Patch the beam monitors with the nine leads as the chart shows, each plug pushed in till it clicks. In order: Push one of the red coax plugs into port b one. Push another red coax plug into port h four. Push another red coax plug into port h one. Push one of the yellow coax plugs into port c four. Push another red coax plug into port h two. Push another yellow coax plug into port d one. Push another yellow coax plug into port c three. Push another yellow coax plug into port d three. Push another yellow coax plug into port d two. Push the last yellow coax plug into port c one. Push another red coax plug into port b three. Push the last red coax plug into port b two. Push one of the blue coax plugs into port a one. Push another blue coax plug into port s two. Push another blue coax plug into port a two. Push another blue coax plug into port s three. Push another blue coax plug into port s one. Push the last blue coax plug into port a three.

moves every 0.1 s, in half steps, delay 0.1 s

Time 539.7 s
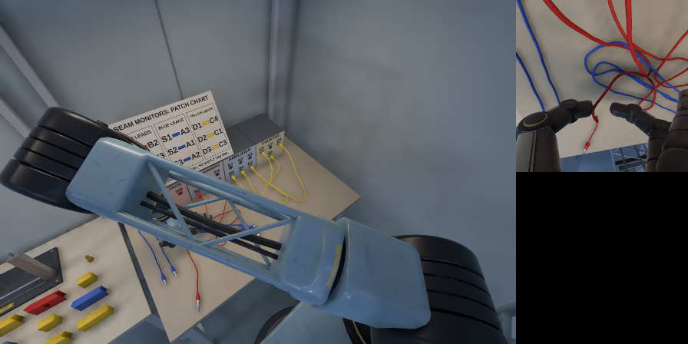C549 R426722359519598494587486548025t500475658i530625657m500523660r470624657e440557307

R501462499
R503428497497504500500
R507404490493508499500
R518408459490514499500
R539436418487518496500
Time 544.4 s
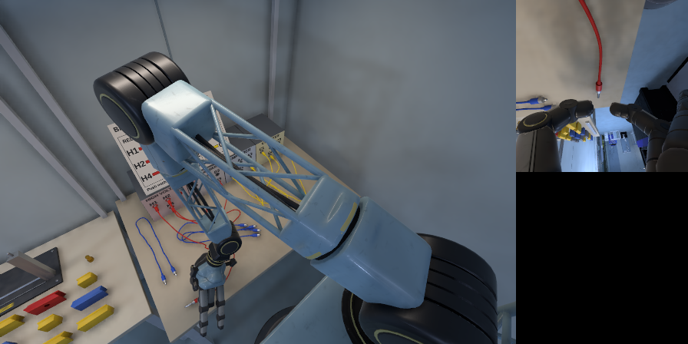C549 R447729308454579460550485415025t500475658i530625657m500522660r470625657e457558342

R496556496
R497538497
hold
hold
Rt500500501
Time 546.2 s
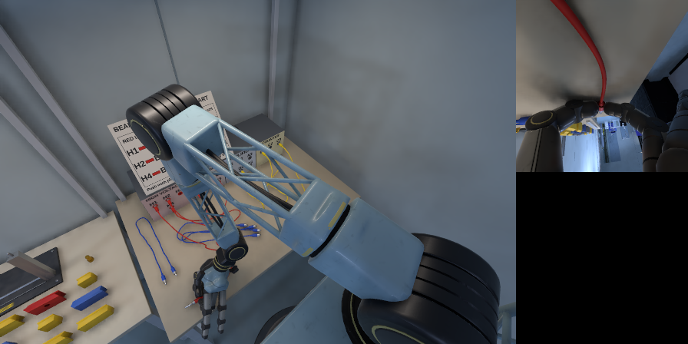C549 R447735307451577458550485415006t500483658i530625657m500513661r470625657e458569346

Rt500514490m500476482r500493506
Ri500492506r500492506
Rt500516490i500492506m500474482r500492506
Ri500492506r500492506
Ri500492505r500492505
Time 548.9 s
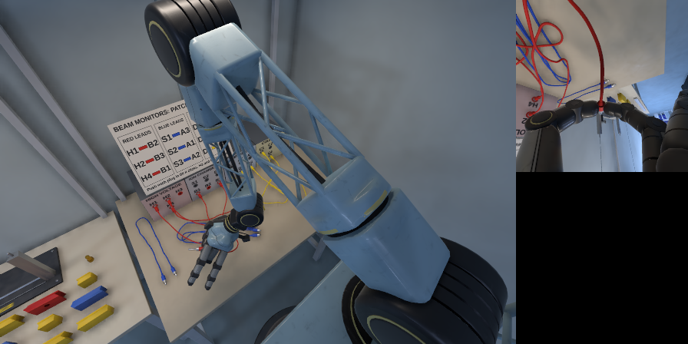C549 R453701348437577497493490401006t500483658i530625657m500512661r470624656e479533354

R526510644507566499500
R525524643508564497500
R521536641508562497500
R513558634506560497500
R509574624506556497500e475572517
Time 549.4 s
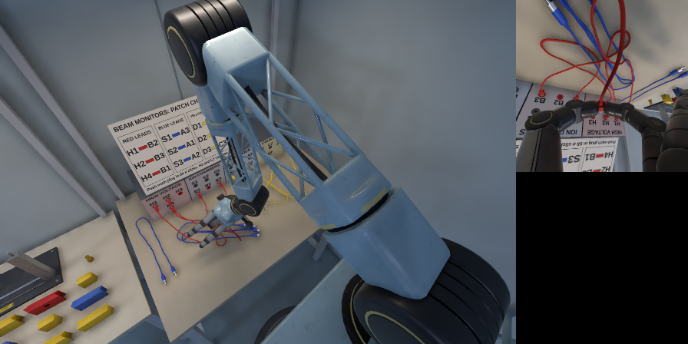C549 R459710387448578535439495421006t500483658i530625657m500512660r470624656e481539359

R498586613507548496500e468586513
R485586606506540494500
R467568591503528497500
R457544575501518499500
R461524554
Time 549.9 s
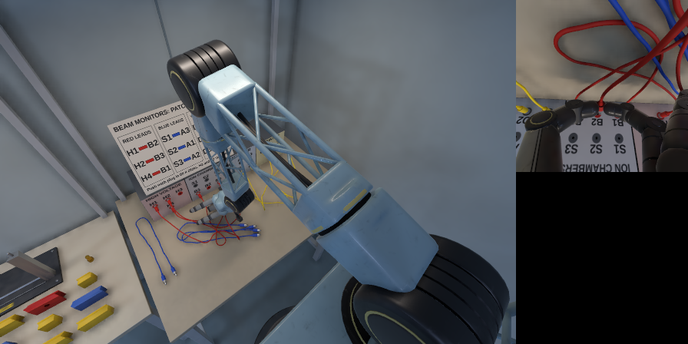C549 R454725410460578549421498439006t500483658i530625657m500512660r470624656e475557362

R472516534501504499500
R486506517
R494502506
hold
hold
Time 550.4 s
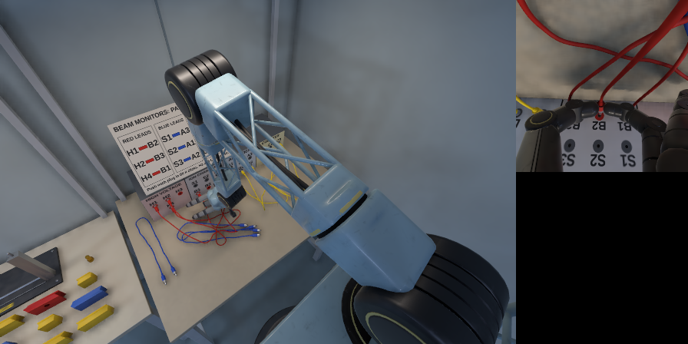C549 R451727414462578550420498441006t500483658i530625657m500512660r470624656e474559362

hold
hold
hold
hold
hold
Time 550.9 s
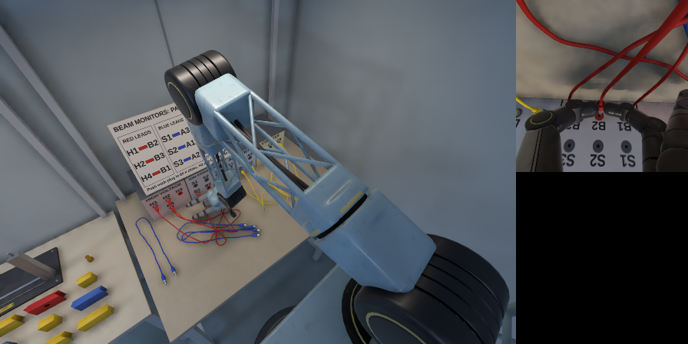C549 R451727414462578550420498441006t500483658i530625657m500512660r470624656e474560362

hold
hold
hold
hold
hold
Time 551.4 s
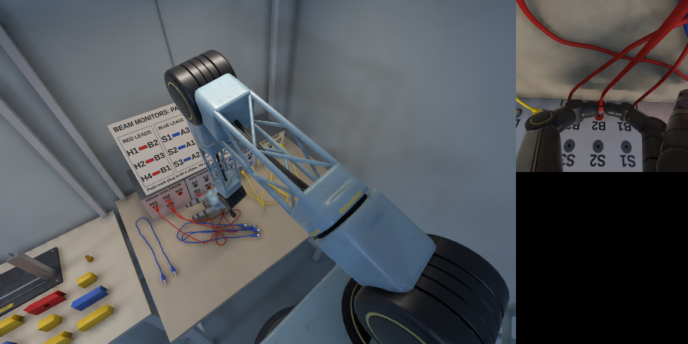C549 R451727414462578550420498441006t500483658i530625657m500512660r470624656e474560362

R500500503
R499500504
R497500506
R496498507
R496498507
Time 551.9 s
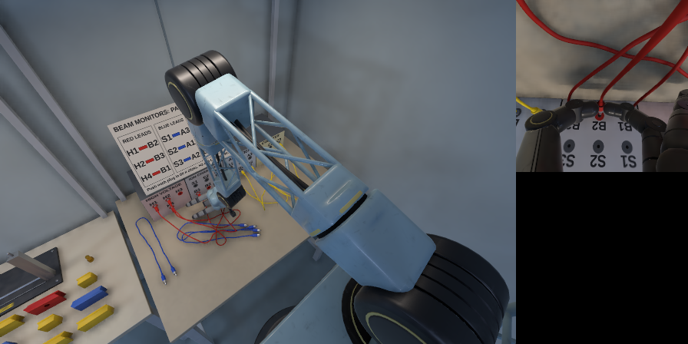C549 R450727416462578550420498441006t500483658i530625657m500512660r470624656e474560362

R497498509
R497500509
R494500509
R494500509
R494498509
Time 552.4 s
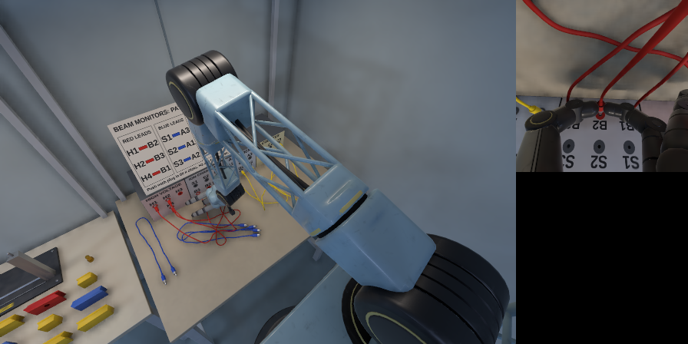C549 R449727418462578550420498441006t500483658i530625657m500512660r470624656e474560362

R496498510
R494500509
R494500509
R493496507
R493494507
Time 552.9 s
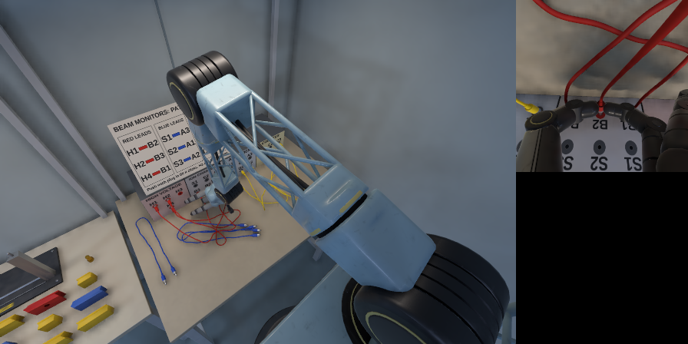C549 R447727420462578550420498441006t500483658i530625657m500512660r470624656e474560362

R493496507
R493498507
R493498507
R493498507
R492500509
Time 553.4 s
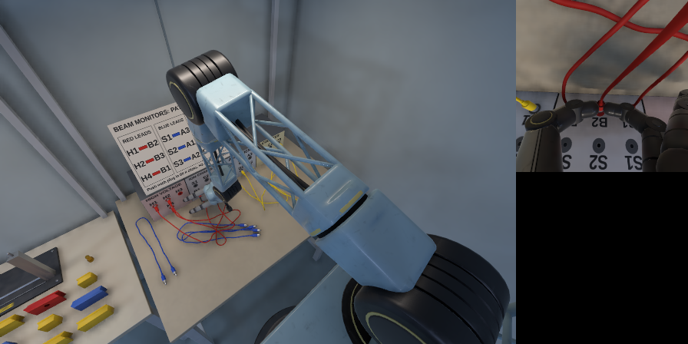C549 R446727421462578550419498441006t500483658i530625657m500512660r470624656e474560362

R492500511
R492498511
R492498511e504502504
R492498514e504502504
R489498517e506502506
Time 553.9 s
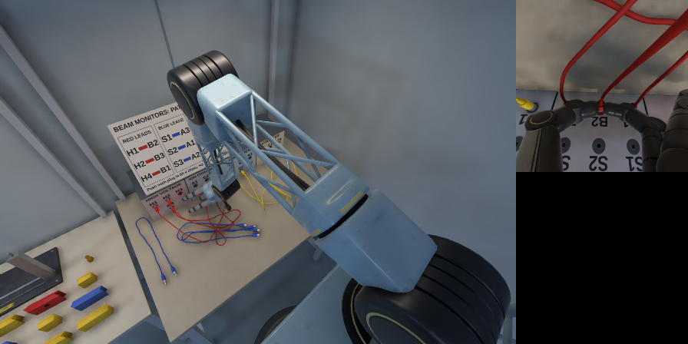C549 R445727423462578550419499441006t500483658i530625657m500512660r470624656e475560363

R487498518e504502504
R489498517e504502504
R490498516
R489498517
R489498517i500502498r500496504
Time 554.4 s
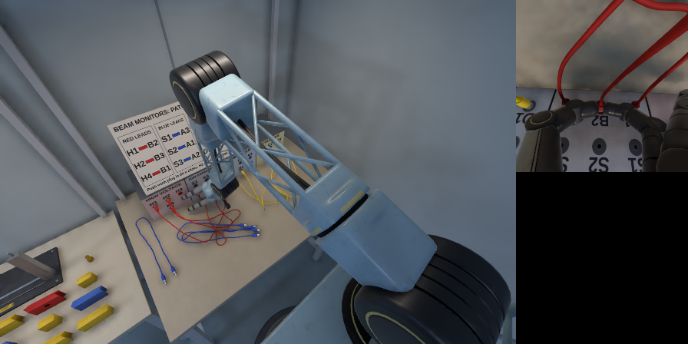C549 R444727425462578550420499440006t500483658i530625657m500512660r470625656e476561363

R487498516r500495505
hold
R499500501r500495505
R499500501500502500500
Rr500496504
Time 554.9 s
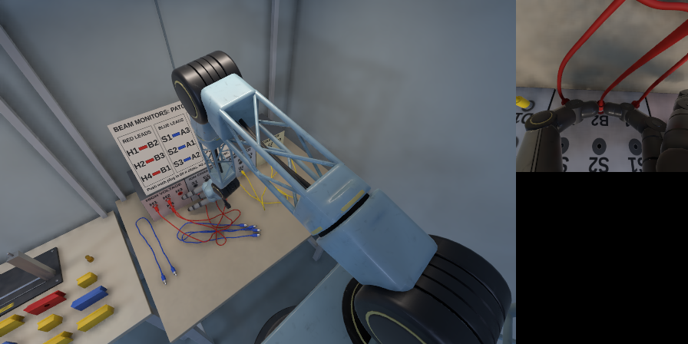C549 R444727425461578549420498440006t500483658i530625657m500512660r470624658e476561364

hold
hold
hold
R499498501t500508495i500501499m500486492r500502498
R500498500501504499500t500501500i500501500m500499500r500501500
Rt500499500m500501500
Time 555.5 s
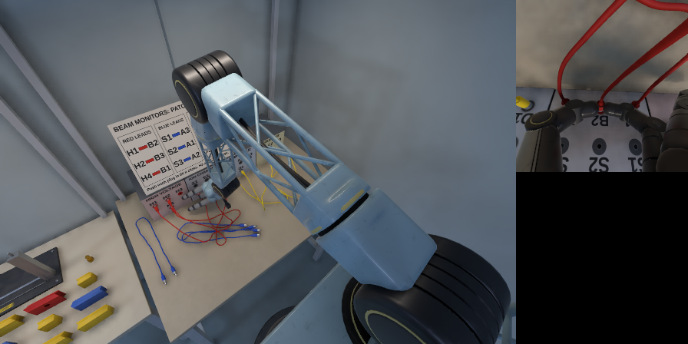C549 R444726424461577550420499440006t500483659i530624657m500512661r470623658e476560364

hold
Rt500498500i500501499m500502500
R503500500t500498500m500502500
R510492487t500495500m500505500
R520480472t500493500m500509500r500502498
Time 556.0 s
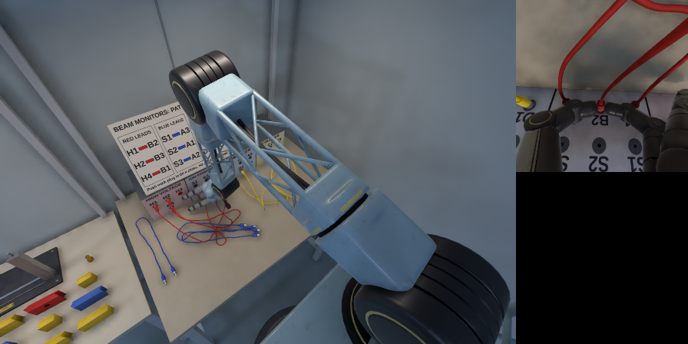C549 R444726424461577550420499440011t500480658i530623658m500514661r470622659e475560363

R537454449
R546432436500506500500t500497499m500506499
R542422443501524501500m500502499
R532428456503546503500e459434428
R527442465507558504500i500502498
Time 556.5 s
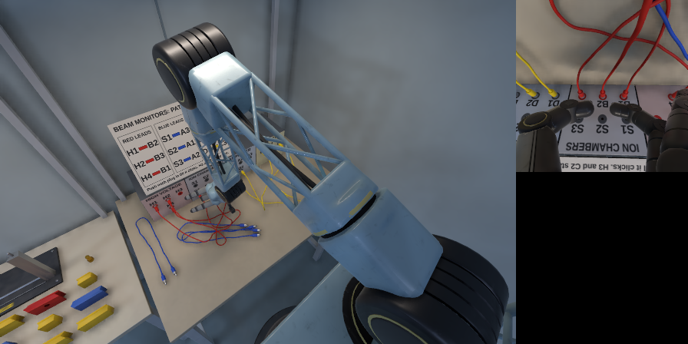C549 R455709410471576558409498458024t500475657i530623659m500522660r470622659e472544353

R527460467510560504500
R528474469511558503500r500504496
R527484470510556501500i500503497
R525492472508554500500
R524496473506552500500e446516421
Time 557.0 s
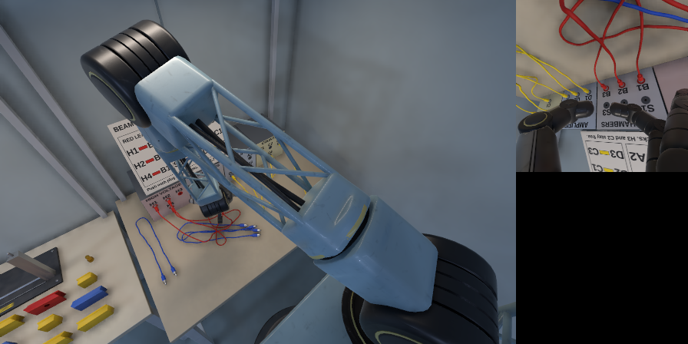C549 R462704404497571570400496500024t500475657i530622659m500522660r470622659e456541332

R525498474503550500500e449518418
R524500476500546500500e456516425
R521500476499544501500e474508452
R521500476497544500500e503494500
R528500477493548504500e531478545
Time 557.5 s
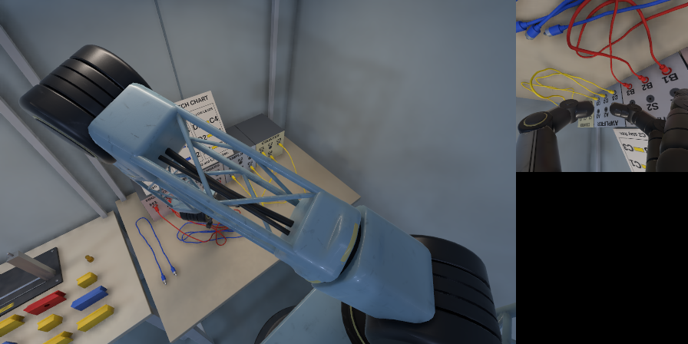C549 R468703397523571566408494539024t500475657i530622659m500522660r470622659e450543320

R532498476489552506500e547470566
R534496472486558511500
R537496466482562516500
R541496464479566524500
R551498463479568530500
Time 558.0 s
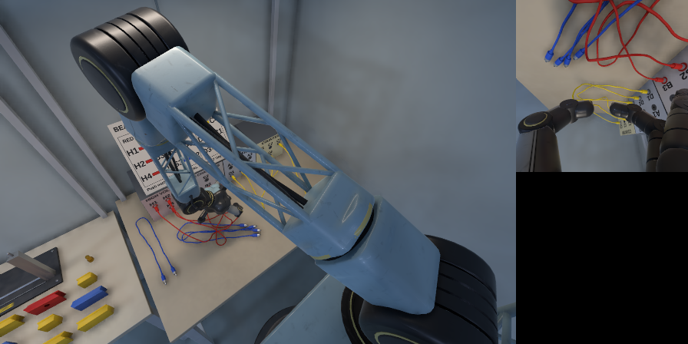C549 R478702388541584536444492582024t500475657i530622659m500522660r470622659e465534338

R554498460482566533500e598454580
R552498459486558528500e582460559
R546500462490548524500
R539502469494534517500
R531502477497524509500
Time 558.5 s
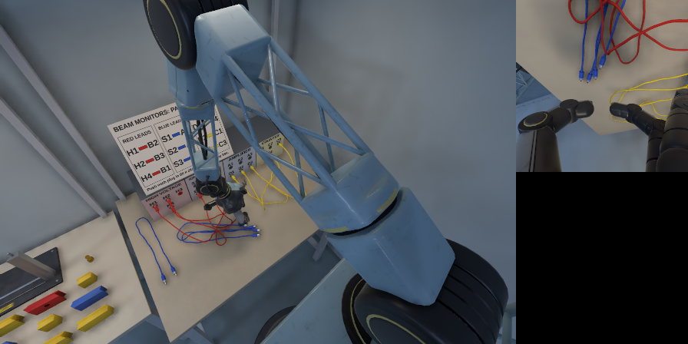C549 R489703379534593514481491598024t500475657i530622659m500522660r470622659e481525351

R515500487
R504498496499504501500
R500500500
R501500501
hold
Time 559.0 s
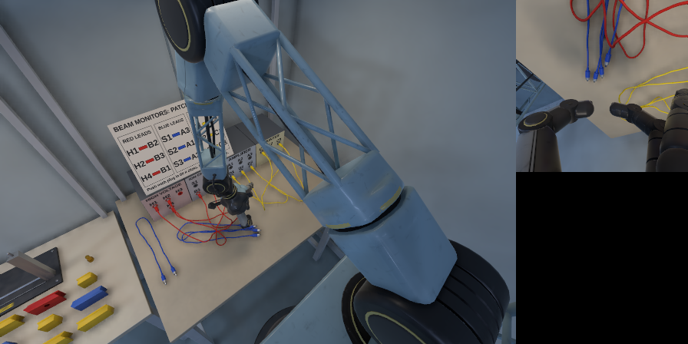C549 R491703377533594512487492599024t500475657i530622659m500522660r470622659e483524352

hold
hold
R499502499i500502498r500503497
R493512493500500503500t500504500m500496500
R483528486499502507500t500502500m500497499r500502498
R473552473497502514500t500507497i500499500m500489495r500499500
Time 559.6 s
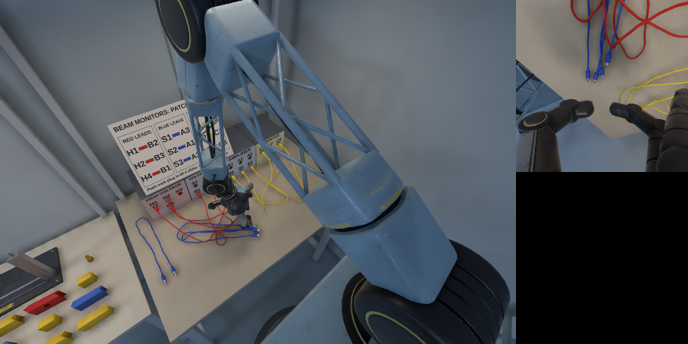C549 R490704376532594512487492599021t500477657i530622660m500521660r470622660e482526352

R467574465496504521500t500501500i500503497m500499500r500503497e456552496
R472592466494504525500t500502499i500503497m500496499r500503497e441570489
R477598475496504524500t500507498i500502498m500490496r500502498
R487594487497502517500t500499501i500506495m500502501r500506495
R494580494t500499502i500505496m500505503r500508493
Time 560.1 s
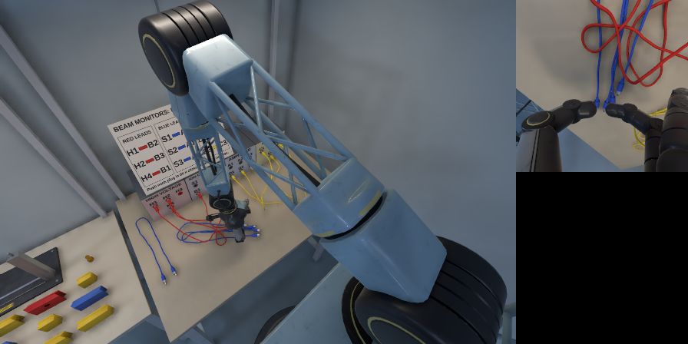C549 R483727369515599507492494599005t500482656i530618663m500511656r470618663e469544351

R500558500t500497502i500508493r500508493
R500538500i500504497r500503497
R500518500
hold
hold
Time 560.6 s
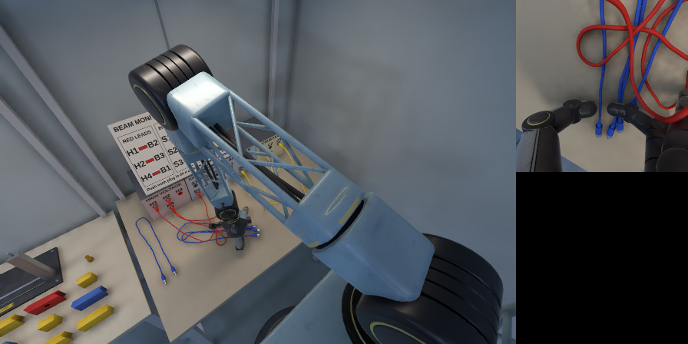C549 R483736369514599507492494599015t500480658i530624657m500518660r470624657e463553349

hold
hold
hold
hold
hold
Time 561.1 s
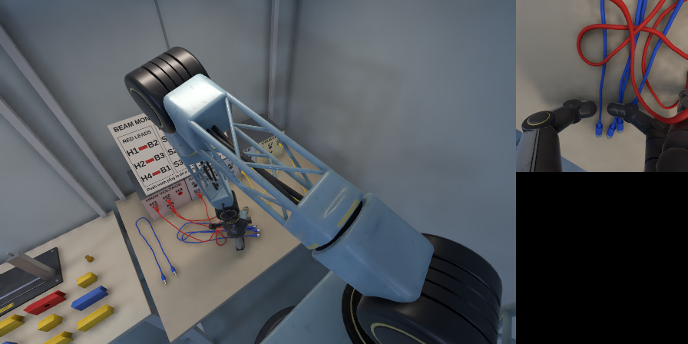C549 R483736369514599507492494599015t500480658i530625657m500518660r470625657e463554348

R500502500
hold
R500502500
hold
R501504501m500501501
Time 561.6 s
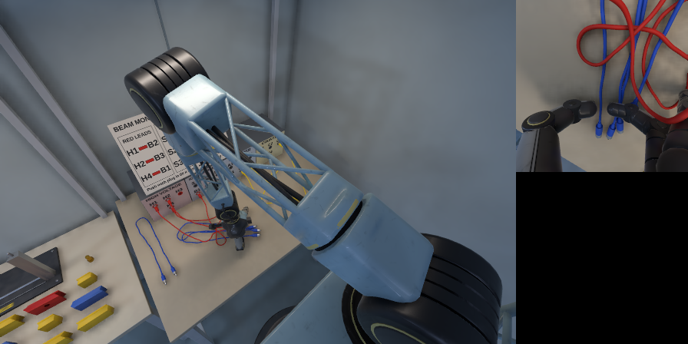C549 R483736369514599507492494599015t500480658i530625657m500518660r470625657e463554348

hold
R500502500
hold
Rm500502501
hold
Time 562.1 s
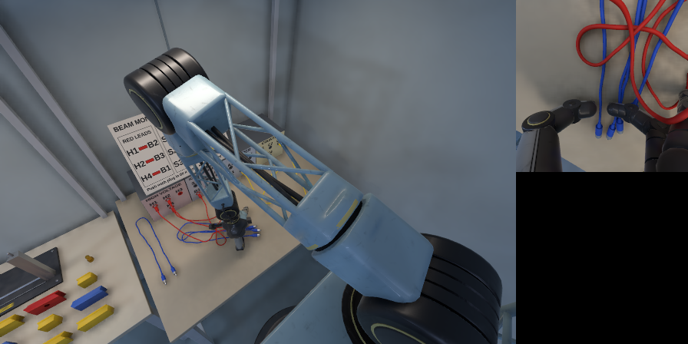C549 R483736369514599508492494599015t500479658i530625657m500518660r470625657e463554348

Rt500501500m500500501
Rt500505500m500496500
hold
Rm500495500
Rt500504500m500496500
Rm500495500
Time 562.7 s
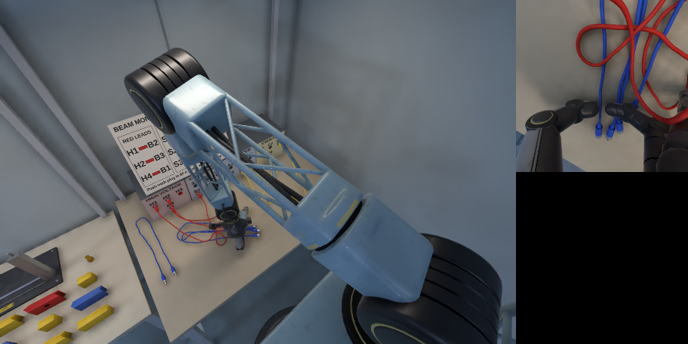C549 R483736369514599507492494599006t500484658i530625657m500513660r470625657e463554348

Rt500503500m500495500
Rt500504500m500495500
Rt500504500m500495500
Rt500504500m500495500
R501502501t500504500m500495500
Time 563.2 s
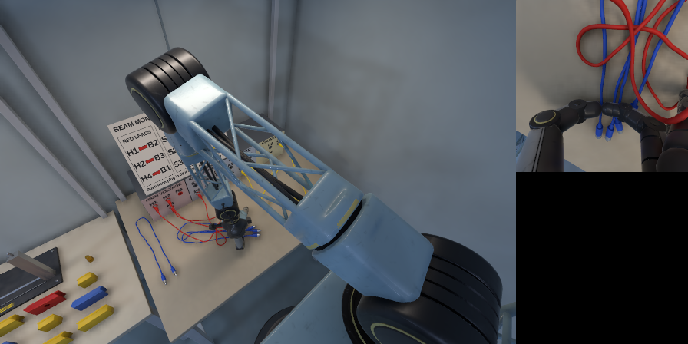C549 R483736369514599507492494599000t500488658i530625657m500509661r470625657e463554349

Rt500502499m500496498
Rt500508495i500495504m500486492r500495504
Rt500514490i500493506m500478484r500493506
R500502500t500517488i500493506m500474480r500493506
Ri500492506m500474481r500492506
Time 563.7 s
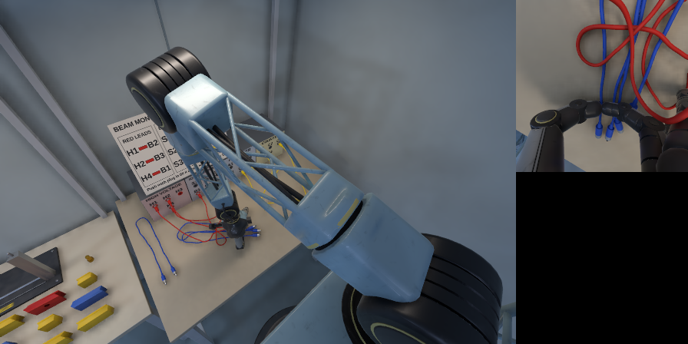C549 R483736369514599507492494599000t500488658i530620661m500508661r470620661e463554349

Rt500516489i500492506r500492506
Ri500492506r500492506
Ri500492505r500492505
R501504499i500492505r500492505
Ri500492505r500492505
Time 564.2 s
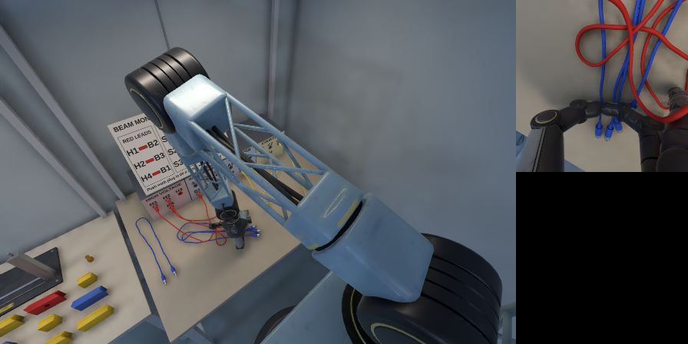C549 R483736369513599508492493599000t500489658i530613666m500507660r470608670e462554348

R503502497i500492505r500492505
Ri500492505r500493504
Ri500492505r500496502
Ri500492505
Ri500492505r500498501
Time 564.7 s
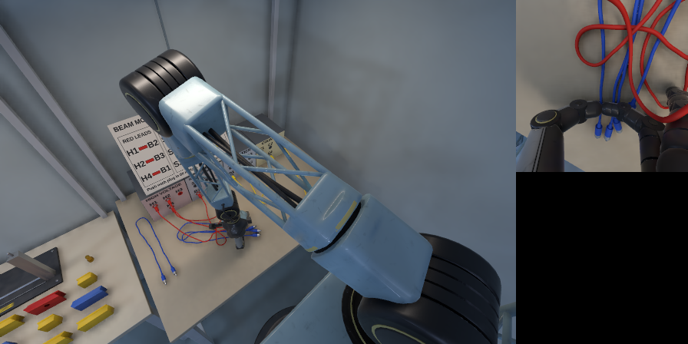C549 R483736370513599508492493599000t500489658i530611668m500507660r470600674e461554346

Ri500492505r500497501
Ri500492505
Ri500492505
Ri500492505r500496501
hold
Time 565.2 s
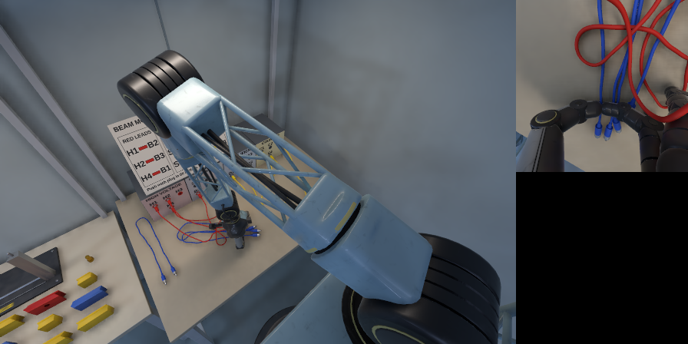C549 R483736370513599509492492599000t500489658i530610668m500507660r470598675e461554346

R501504496i500492505
Rr500498501
Ri500492505
hold
hold
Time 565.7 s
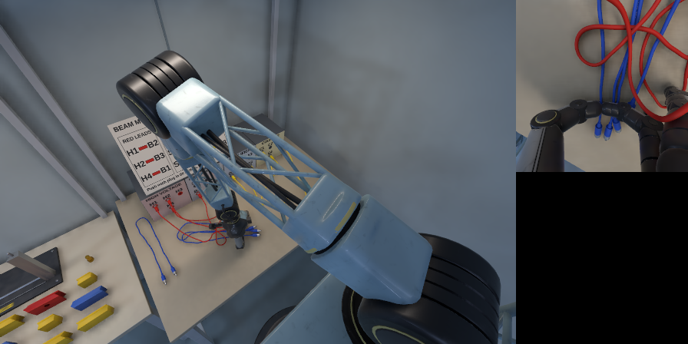C549 R483736370513599509492492599000t500489658i530609669m500507660r470596675e460554345

hold
R501488499
R507472496
R524452493499500499500i500492504
R544446490501500499500t500515490i500495503m500476483r500499501
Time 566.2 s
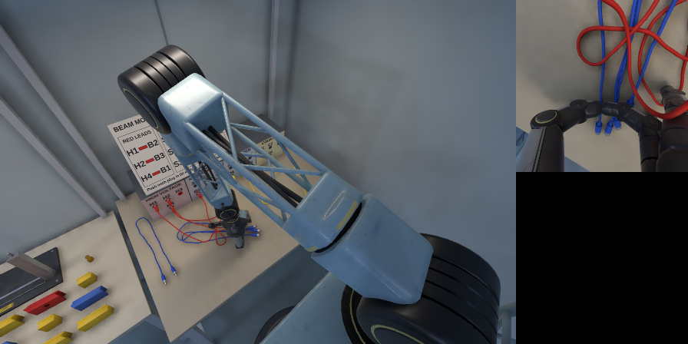C549 R483732369513599508492493599000t500489658i530603673m500507661r470595676e463549346

R554460486506498497500t500512492i500494503m500481487r500497502e457484435
R558484484508498497500i500495502m500482488r500498501e433524414
R556504486510500496500t500510494i500497501m500484490
R548524491508500497500t500508495i500498501m500487492
R535538496507500499500t500509494i500498500m500485491r500501499
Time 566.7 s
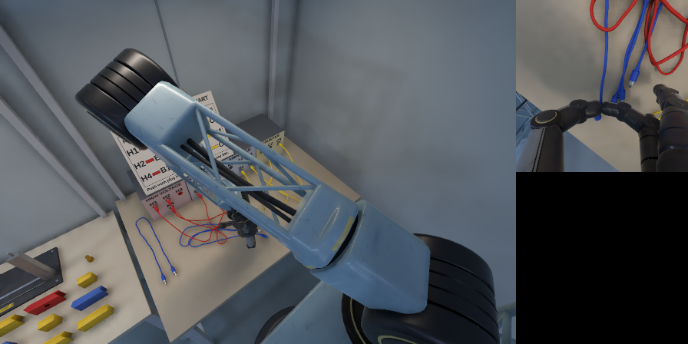C549 R497726366515598514491488599000t500488659i530595676m500508661r470593677e449554328

R520542500m500486491
R507532501i500499500
R501516501501500499500i500501500r500501500
hold
hold
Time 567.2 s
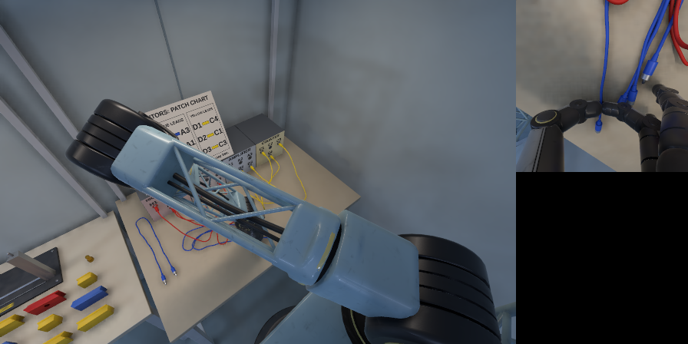C549 R501734366516597516491485599000t500488659i530594676m500508661r470594676e445565324

hold
hold
hold
hold
hold
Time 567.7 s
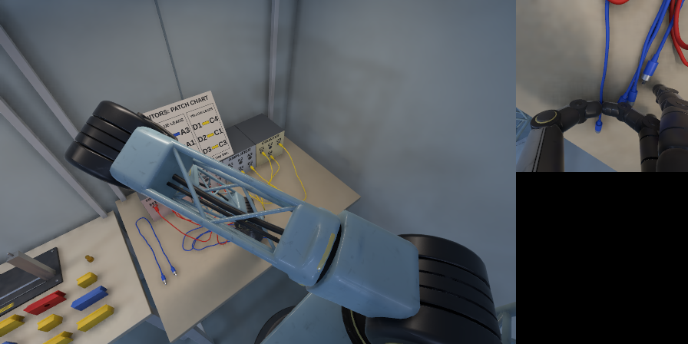C549 R500734366516597516491485598000t500488659i530594677m500508661r470594677e445565324

hold
hold
Rt500508495i500501499m500487492r500501499
Rt500502497i500511495m500495495r500511495
Rt500492499i500524486m500508498r500520488
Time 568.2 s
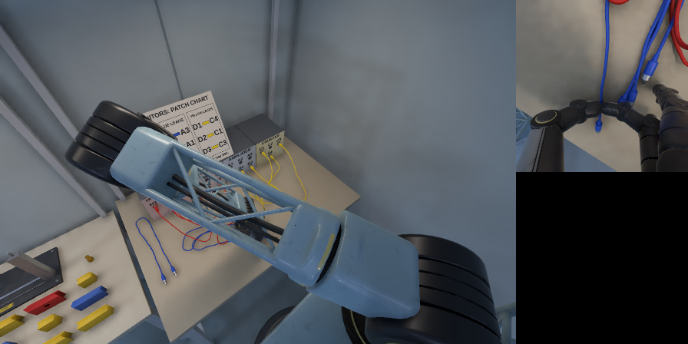C549 R500734366516597516491485598000t500488659i530597675m500508661r470597675e445565324

Rt500487500i500522486m500514499r500525484
Rt500487500i500519486m500515500r500521485
Rt500492500i500511491m500510501
hold
Rm500501500
